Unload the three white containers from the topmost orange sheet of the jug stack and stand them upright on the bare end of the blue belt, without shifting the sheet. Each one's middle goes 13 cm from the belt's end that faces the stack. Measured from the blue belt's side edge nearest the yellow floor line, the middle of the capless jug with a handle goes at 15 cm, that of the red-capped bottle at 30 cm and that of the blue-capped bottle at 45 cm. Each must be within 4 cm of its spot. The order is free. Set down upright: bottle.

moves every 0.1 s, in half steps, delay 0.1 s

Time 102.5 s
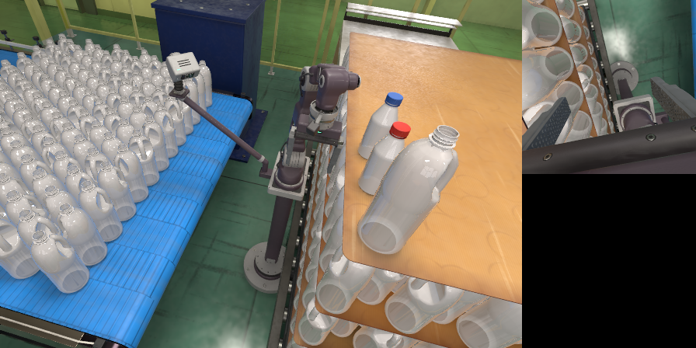C544 R551641404500600500403500524110e554601461

hold
R500494500498498501500
R500486500496498501500
R500476500491494501500
R500470503487490502500
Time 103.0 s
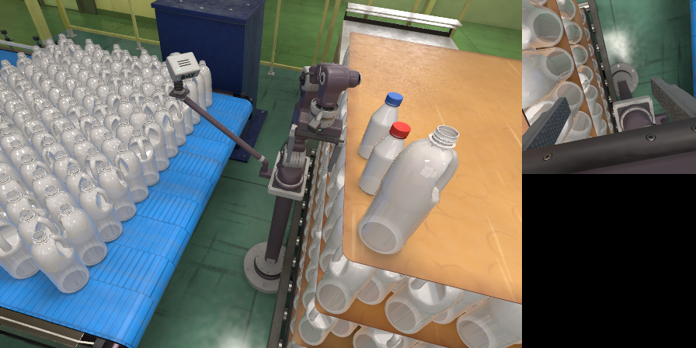C544 R551640404500600498403500523110e554601461

R502462506482486503500
R504454509480482502500
R508454511477480502500
R511456512475478503500
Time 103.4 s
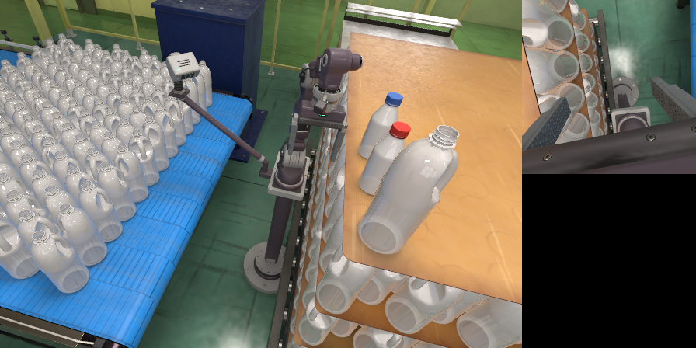C544 R552632406499599485401500512110e555601466

R514462512474478501500
R515464514476478500500
R516466516476480497500
R517468517476478497500
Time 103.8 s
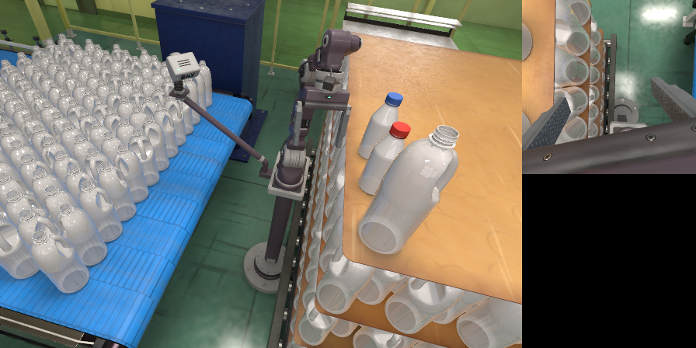C544 R555623409502594466400500495110e555602478

R520472518476478497500
R521474519476478497500
R524476520477478495500
R525476521477478495500
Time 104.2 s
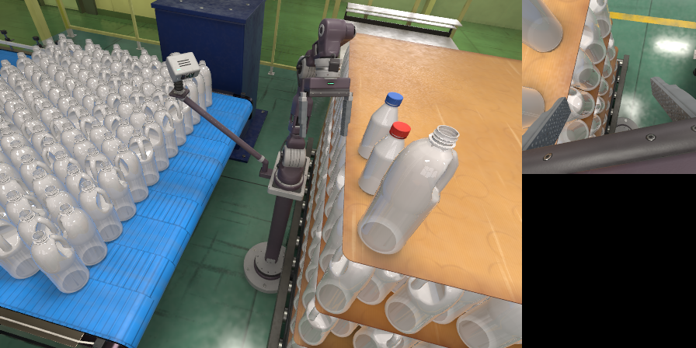C544 R559618412510587452402500480110e554604488

R528478522477478492500
R528478522477478492500
R530480521479478491500
R531482522479478491500
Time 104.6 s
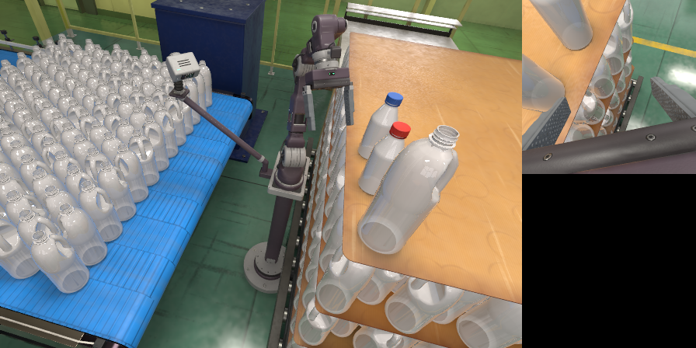C544 R565613417522578441406500465110e552607498

R533484523479478491500
R536486526477476489500
R540488528479476488500
R539488531481478487500
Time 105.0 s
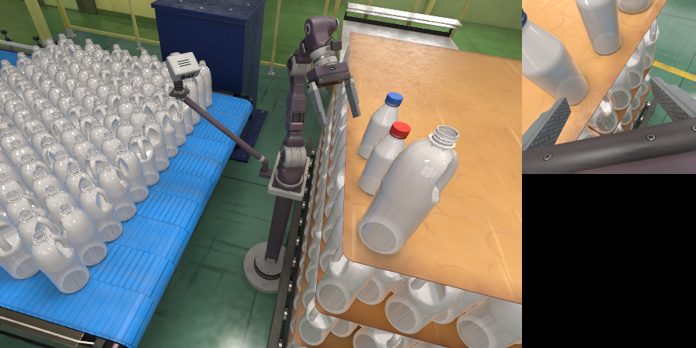C544 R572610422537566435413500450110e547612507

R540488528482478488500
R540490528483480487500
R535492524487482489500
R531494522489484491500
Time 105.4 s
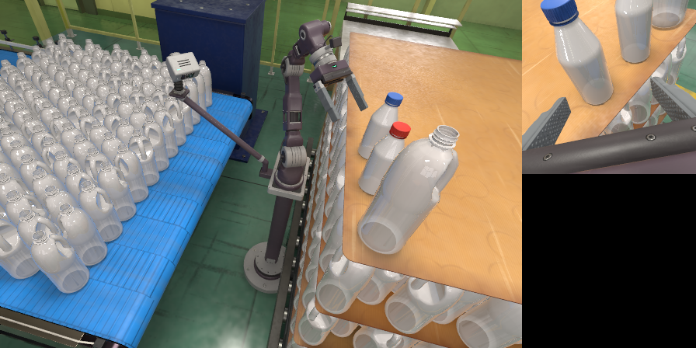C544 R579609426550556434420500440110e544616512

R523496515493488493500
R517500510495492493500
R508500504498496497500
R503500500
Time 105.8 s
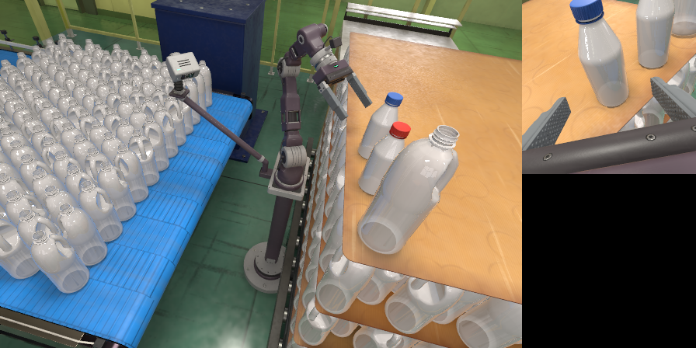C544 R584608429557550435425500434110e541619516

hold
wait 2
R504502495
R509502489
R516504481
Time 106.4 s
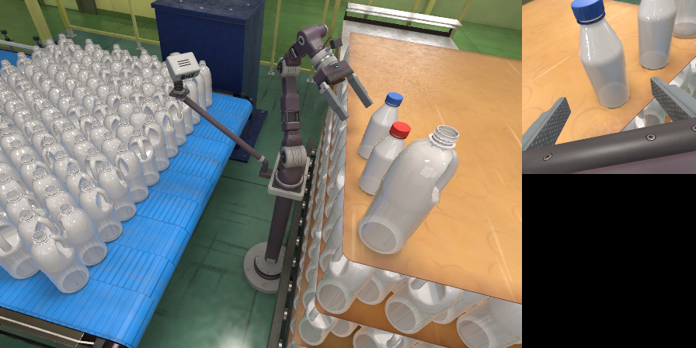C544 R584608428557550435425500434110e541618516

R523506477
R531508468
R537508459
R539508455
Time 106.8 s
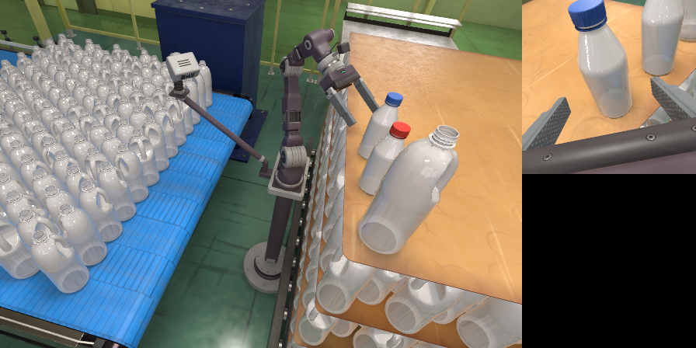C544 R590610422557550435425500434110e544615512

R539510455
R535510460
R530510463
R527508469
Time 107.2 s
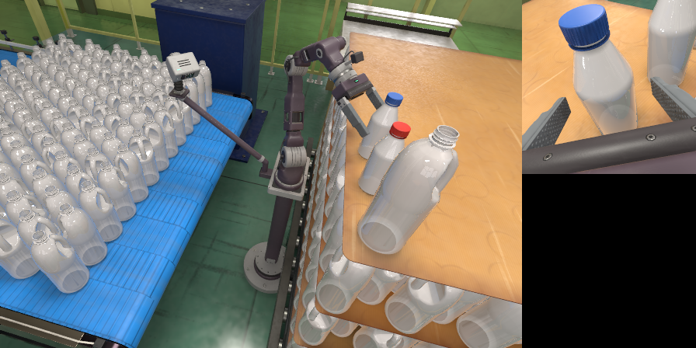C544 R597612413557550435425500434110e547612507

R523506477
R517504483
R510502490
hold
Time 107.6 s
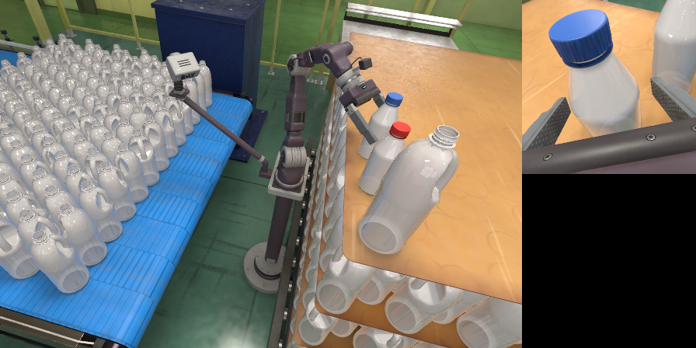C544 R601613409557550435425500434110e549610505

R502500499
hold
hold
R500500500500500500493
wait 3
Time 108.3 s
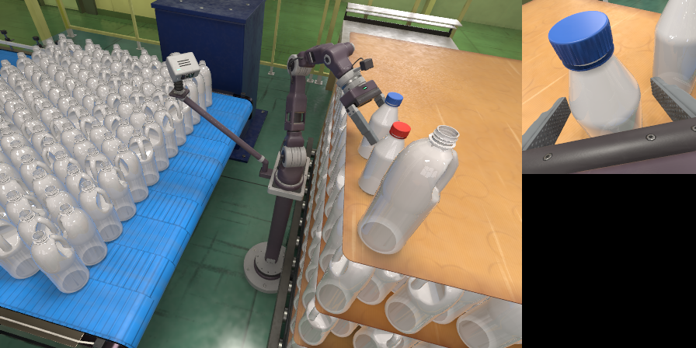C544 R601613409557550435425500434103e549610504

R500500500500500500493
hold
R500500500500500500493
hold
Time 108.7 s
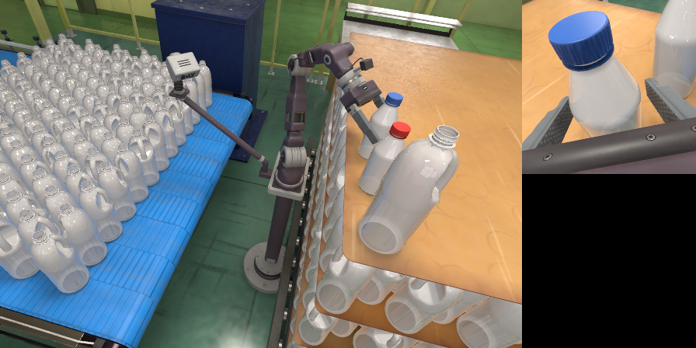C544 R601613409557550435425500434089e549610504

R500500500500500500493
hold
R500500500500500500493
hold
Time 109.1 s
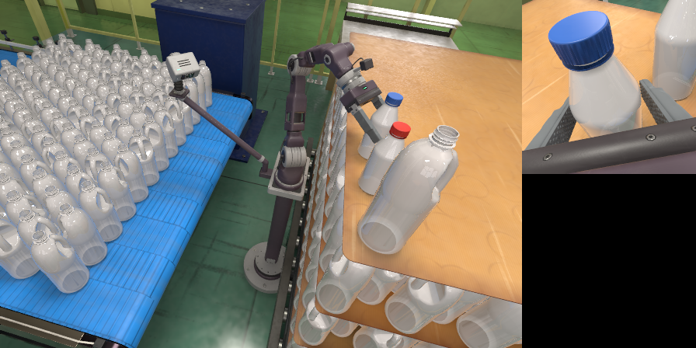C544 R601613409557550435425500434075e549610504

R500500500500500500493
hold
R500500500500500500493
hold
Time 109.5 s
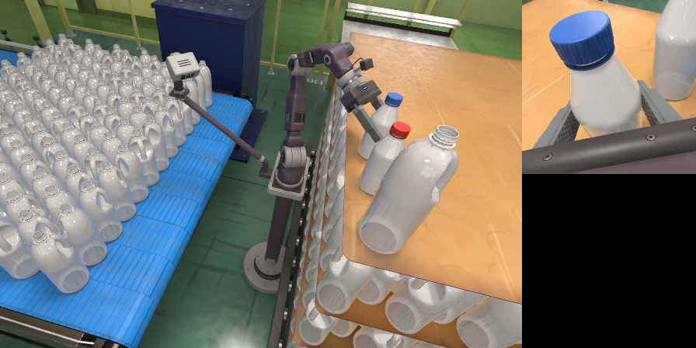C544 R601613409557550435425500434069e549610504

R500500500500500500493
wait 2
R498490501
R494476502
R483458500500504500500
R469446498500510500500
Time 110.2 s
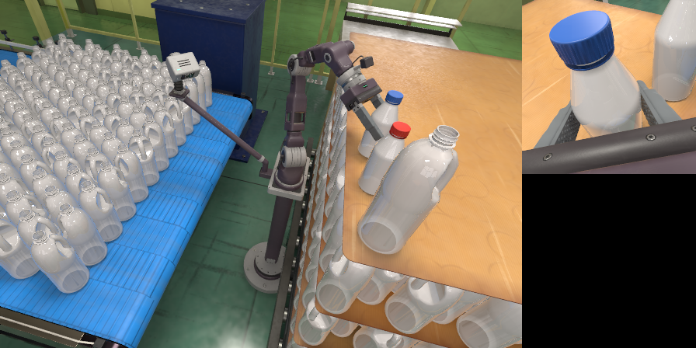C544 R600610409557550435425500434069e549609503

R442448487499522498500
R417458476499530498500
R405476467500536500500
R403490461498538501500
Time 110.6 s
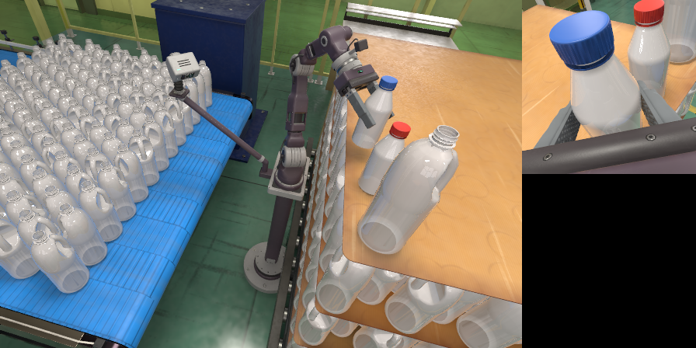C544 R587600407547550427416501446069e551608501

R404500455498540501500
R403504451498540501500
R404508448500540500500
R404512448500540500500
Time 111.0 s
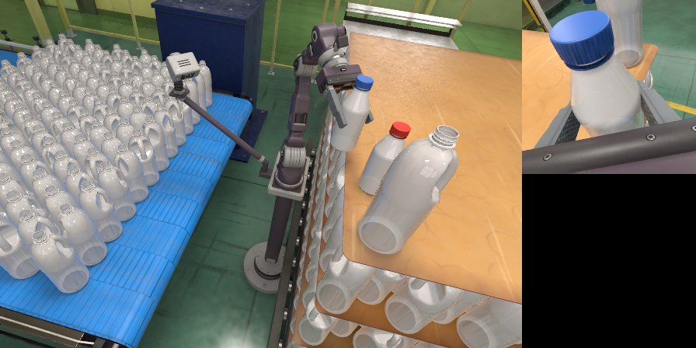C544 R568600398526550417405500470069e556608499

R401514448500540500500
R398516447500538503500
R396520447500538503500
R394524448500538500500
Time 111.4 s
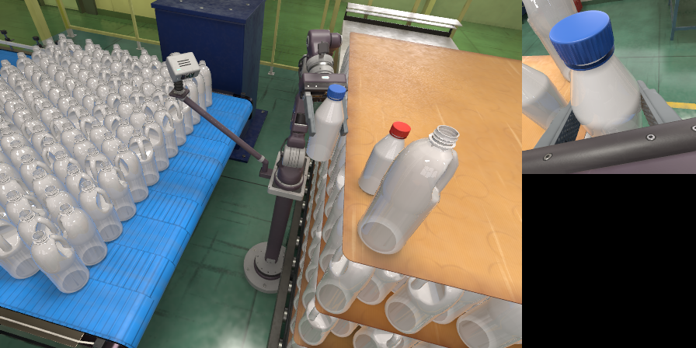C544 R549603388504550414400500495069e559606493

R395528450500538500500
R395530452498536501500
R393534454498534501500
R393536456498532501500
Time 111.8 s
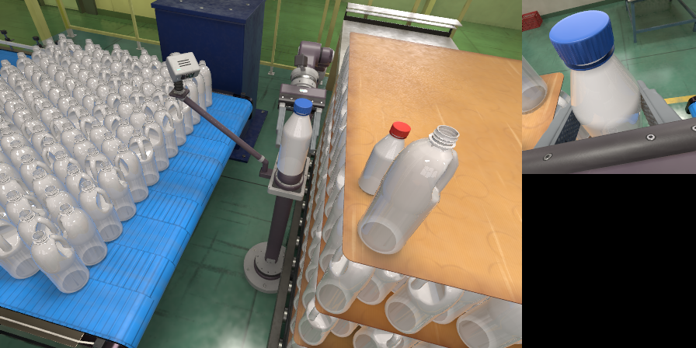C544 R530607380486550415401501517069e560604487

R393540461498530501500
R392544466501528502500
R392546469500526500500
R393550474500526500500
